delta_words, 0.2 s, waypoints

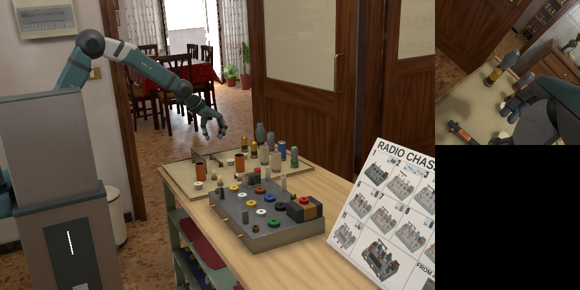R -55 477 1539, -1 100 0, 92 1 39, 34, tips 15 22 124, 21 71 125, 4 71 125. Base. Camera 1422, -3 32 95, 100 8 0

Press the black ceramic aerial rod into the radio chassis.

R down 15 near 1 tipaway 0 open 1t500500500i500500500m500501501 B500500500
